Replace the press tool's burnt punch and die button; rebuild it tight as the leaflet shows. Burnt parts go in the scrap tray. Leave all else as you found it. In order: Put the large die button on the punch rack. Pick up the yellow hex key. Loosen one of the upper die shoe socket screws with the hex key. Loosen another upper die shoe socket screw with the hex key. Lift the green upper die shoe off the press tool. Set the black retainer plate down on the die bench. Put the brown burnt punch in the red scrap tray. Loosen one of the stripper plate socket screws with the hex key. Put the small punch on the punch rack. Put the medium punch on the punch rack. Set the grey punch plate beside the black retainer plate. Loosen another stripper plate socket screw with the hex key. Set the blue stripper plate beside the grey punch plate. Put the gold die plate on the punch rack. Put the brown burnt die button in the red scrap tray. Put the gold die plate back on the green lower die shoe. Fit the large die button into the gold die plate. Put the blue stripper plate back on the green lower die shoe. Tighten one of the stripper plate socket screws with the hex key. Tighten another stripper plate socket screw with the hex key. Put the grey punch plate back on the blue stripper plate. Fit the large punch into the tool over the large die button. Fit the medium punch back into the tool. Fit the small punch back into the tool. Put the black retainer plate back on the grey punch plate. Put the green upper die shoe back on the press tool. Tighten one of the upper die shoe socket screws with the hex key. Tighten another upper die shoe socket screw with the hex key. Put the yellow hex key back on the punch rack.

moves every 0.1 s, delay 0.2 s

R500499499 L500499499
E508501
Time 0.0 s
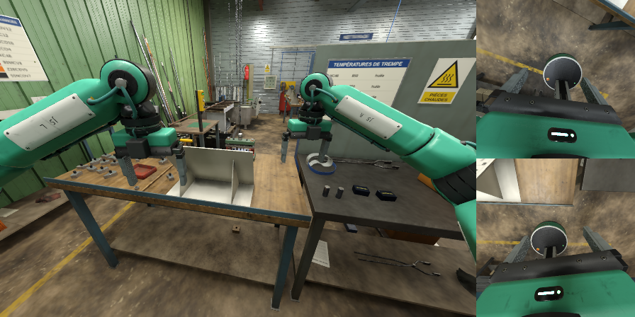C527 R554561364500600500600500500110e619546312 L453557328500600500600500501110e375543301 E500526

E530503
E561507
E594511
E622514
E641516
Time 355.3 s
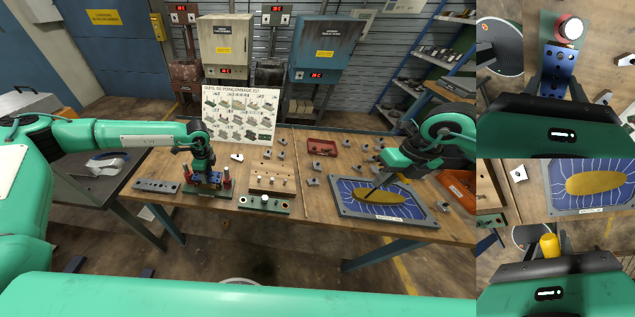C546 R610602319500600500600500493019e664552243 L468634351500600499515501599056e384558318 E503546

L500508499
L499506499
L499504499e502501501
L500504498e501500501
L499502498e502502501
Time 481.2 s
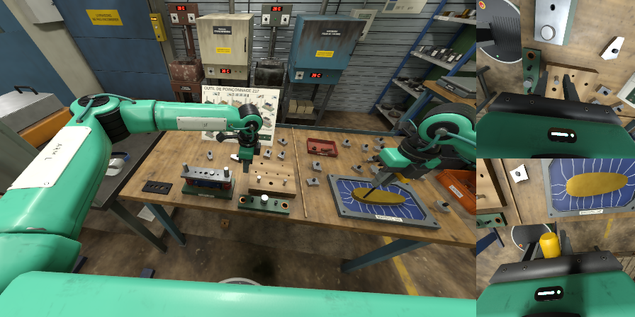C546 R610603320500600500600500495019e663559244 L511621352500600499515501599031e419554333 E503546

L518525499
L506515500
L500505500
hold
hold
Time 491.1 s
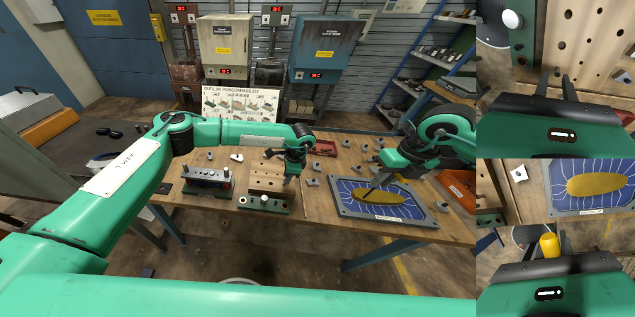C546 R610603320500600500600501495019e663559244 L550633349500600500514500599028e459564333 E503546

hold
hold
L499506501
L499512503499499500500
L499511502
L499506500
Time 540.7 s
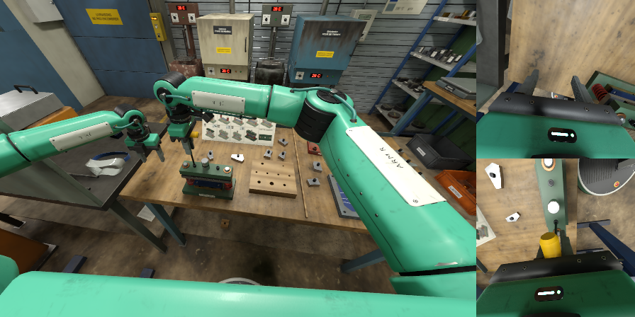C546 R460599354500600500480500402019e549547327 L409627367500600500600500503068e358561291 E503546

R501501499500556500500
R500501499500556500500
R500501499500556500500
R500501499501556500500
R501501499501556500500
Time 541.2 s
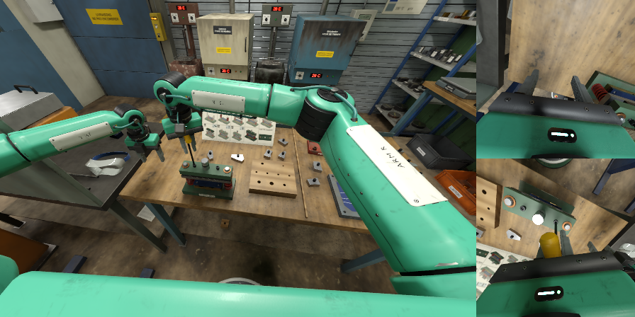C546 R460599354500600500406500466019e549546327 L409627367500600500600500503068e358561291 E503546

R501501499500556500500
R501501499500556500500
R501501499500556499500
R501501499500557499500
R501501499500556500500
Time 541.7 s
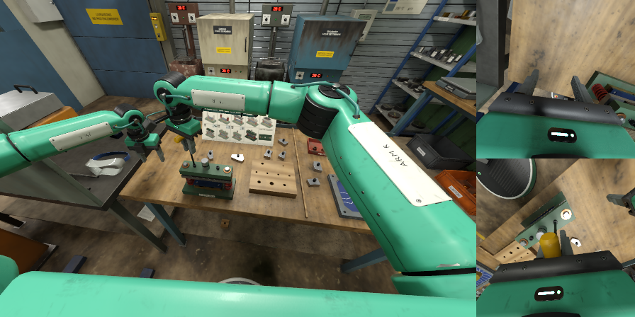C546 R460599354500600500422500563019e549544327 L409627367500600500600500503068e358561291 E503546

R501501499500552500500
R501501499500533500500
R501501499500513500500
hold
hold
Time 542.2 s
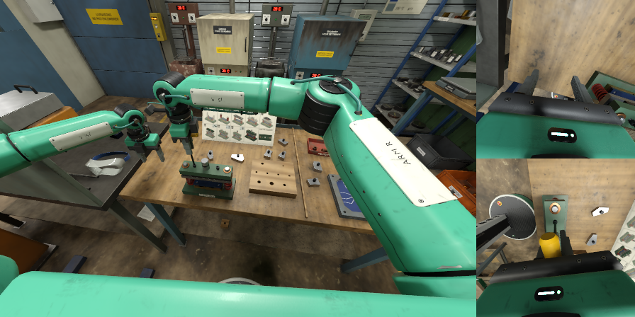C546 R460599354501600501500499600019e549541326 L409627367500600500600500503068e358561291 E503546

R501495498500494501500
R501490498500486501500
R501491499500470500500
R501495498500455500500
R501499498500447500500
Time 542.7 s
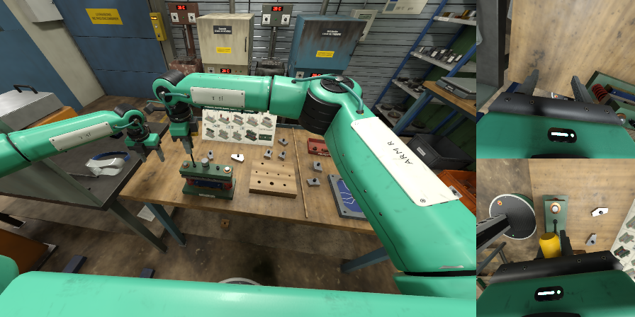C546 R460597354500600500493500600019e549541326 L409627367500600500600500503068e358561291 E503546

R501499498501445501500
R501499498501445501500
R501499498501446500500
R501499498500446500500
R501499498500446500500
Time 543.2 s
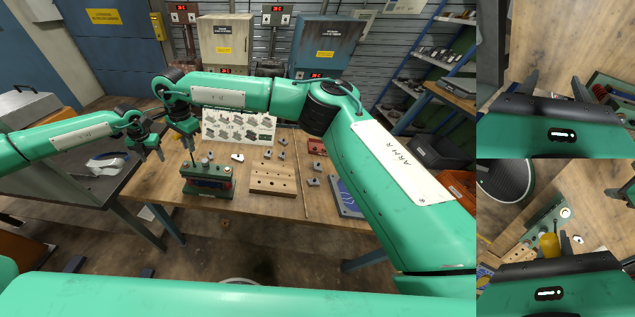C546 R460596353500600501415500553019e550543327 L409627367500600500600500503068e358561291 E503546

R502499499500446500500
R502499499500446501500
R501499499500445501500
R501499499501446501500
R501499498501446500500
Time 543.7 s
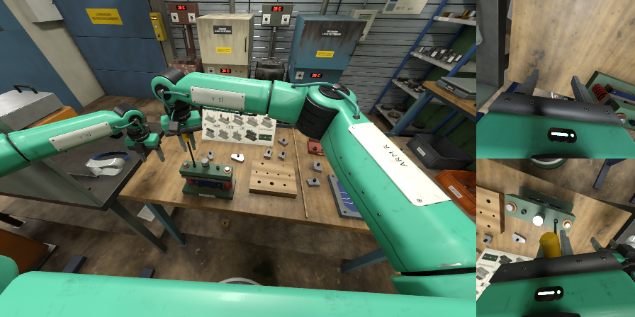C546 R460596353500600500409500458019e549545327 L409627367500600500600500503068e358561291 E503546

R501499498500445500500
R501499499500446500500
R501499499500446501500
R501499499500446501500
R501499499500445500500
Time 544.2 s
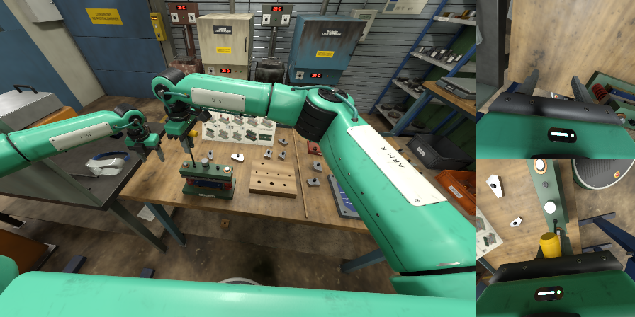C546 R460597353500600501487501401019e549547327 L409627367500600500600500503068e358561291 E503546

R501499499501446500500
R501499498501446500500
R502499498500446500500
R501499499500445500500
R501499499500446500500
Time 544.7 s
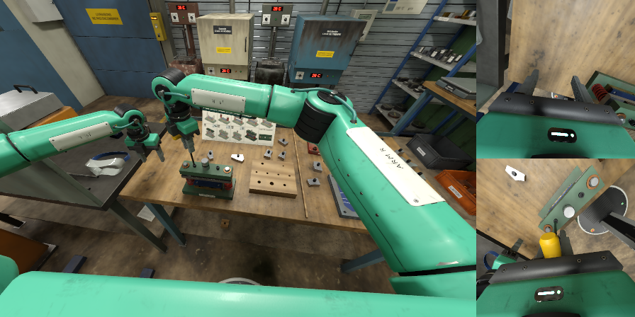C546 R460597353500600501577500436019e549548327 L409627367500600500600500503068e358561291 E503546

R501499499500446500500
R501499498500445500500
R501499498500449500500
R501499499500468500500
hold
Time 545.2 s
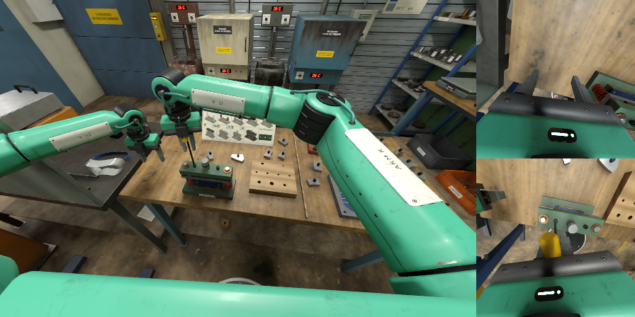C546 R460597353501600501595499531019e549549327 L409627367500600500600500503068e358561291 E503546

R502498499500498501500
hold
hold
R501504499
R501508499
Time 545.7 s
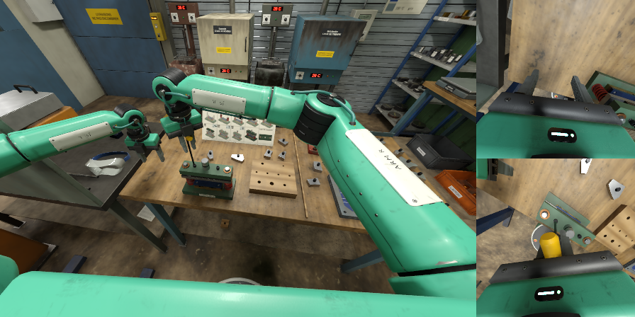C546 R460597353500600500582500557019e550550327 L409627367500600500600500503068e358561291 E503546

R502506499
hold
hold
hold
R501500499500523499500
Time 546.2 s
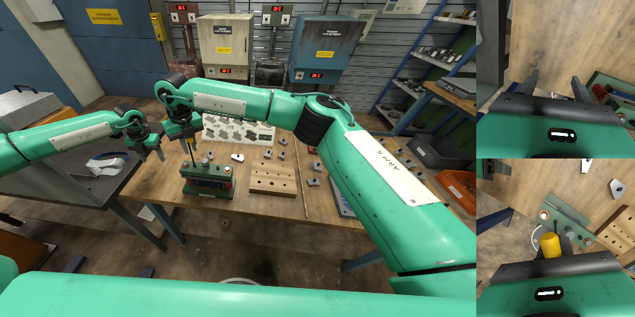C546 R460599353500600500582500557019e550551328 L409627367500600500600500503068e358561291 E503546

R500500499500545499500
R500500499500555500500
R501500499501556500500
R501500500501556500500
R501500500500556500500
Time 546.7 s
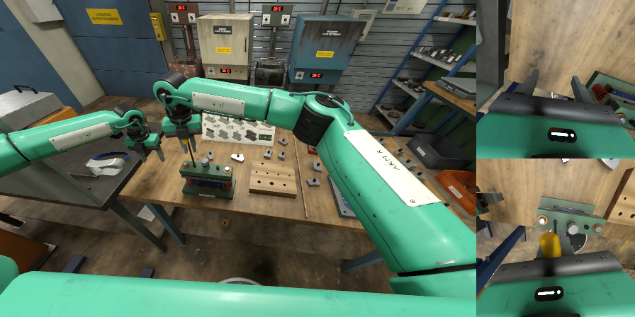C546 R460599353501600500600499508019e549550328 L409627367500600500600500503068e358561291 E503546

R501500500500556500500
R501500500501556500500e499504500
R501500500501556500500
R501500500501556500500
R501500499500555500500
